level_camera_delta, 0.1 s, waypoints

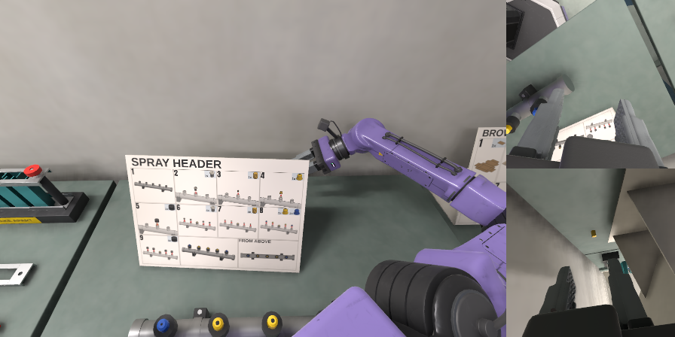R 123 492 480, -82 58 0, 0 0 -100, 36. L -341 320 44, 0 100 0, -75 0 66, 54. Base. Head -33 46. Camera 623, 0 72 70, 100 0 0

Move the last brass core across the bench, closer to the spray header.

R412514500500500500500 L500500500500499500500 B500500500 E504500
